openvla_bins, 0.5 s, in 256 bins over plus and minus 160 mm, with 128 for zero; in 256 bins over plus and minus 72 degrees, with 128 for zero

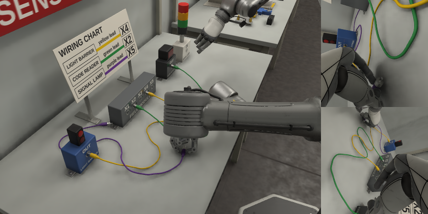R 172 -246 1218, -44 54 72, -46 55 -70, 12, tips 16 30 122, 18 71 124, 7 47 80, -11 44 71. L 81 156 962, -8 100 1, 99 8 -11, 2, tips 18 -39 123, 18 -66 124, 7 -49 67, -11 -46 60. Camera 731, 0 -78 -62

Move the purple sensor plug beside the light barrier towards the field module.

128 128 128 128 128 128 31 128 128 128 128 128 128 128 128 128 128 128 128 128 128 128 128 128 128 34 127 135 128 127 122 128 128 130 134 128 128 132
